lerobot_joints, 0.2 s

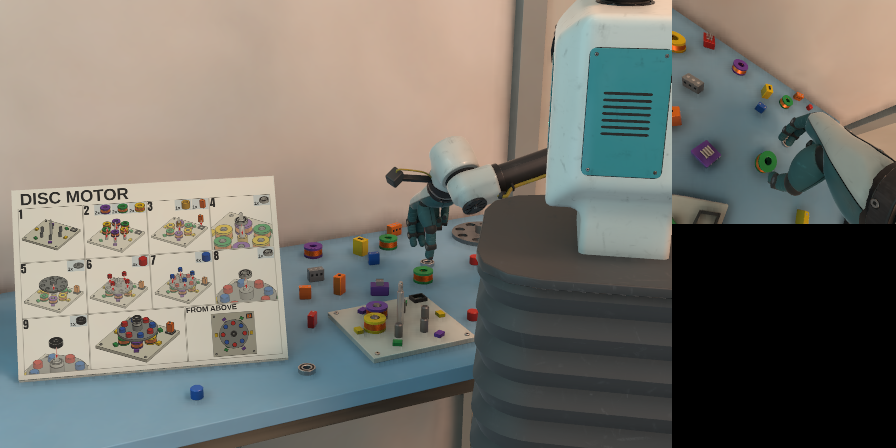R joints -34 53 116 5 -74 97, 281 -493 71, 0 0 -100, 43 -90 0, 50, tips 15 14 124, 24 80 125, 6 79 125, -10 40 66, -22 39 60. Torso joints 428. Base. Camera 81 1289 781, 19 -92 -35, -98 -20 -1
{"j1.pos": -34.0, "j2.pos": 52.9, "j3.pos": 116.0, "j4.pos": 4.9, "j5.pos": -74.4, "j6.pos": 97.2, "grip.pos": 52, "thumb_x.pos": 14.9, "thumb_y.pos": 14.3, "thumb_z.pos": 124.4, "index_x.pos": 24.0, "index_y.pos": 79.6, "index_z.pos": 125.2, "middle_x.pos": 6.5, "middle_y.pos": 79.0, "middle_z.pos": 125.0, "ring_x.pos": -10.1, "ring_y.pos": 40.0, "ring_z.pos": 65.9, "little_x.pos": -21.6, "little_y.pos": 38.8, "little_z.pos": 59.8, "t1.pos": 427.6, "forward.pos": 0.0, "left.pos": 0.0, "turn_left.pos": 0.0}

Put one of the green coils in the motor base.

{"j1.pos": -31.4, "j2.pos": 47.6, "j3.pos": 113.0, "j4.pos": 2.1, "j5.pos": -73.3, "j6.pos": 92.9, "grip.pos": 52, "thumb_x.pos": 15.1, "thumb_y.pos": 14.7, "thumb_z.pos": 124.4, "index_x.pos": 24.0, "index_y.pos": 79.8, "index_z.pos": 125.2, "middle_x.pos": 6.5, "middle_y.pos": 79.0, "middle_z.pos": 125.0, "ring_x.pos": -10.2, "ring_y.pos": 39.9, "ring_z.pos": 65.8, "little_x.pos": -21.2, "little_y.pos": 39.2, "little_z.pos": 59.5, "t1.pos": 427.6, "forward.pos": 0.2, "left.pos": -0.2, "turn_left.pos": 0.0}
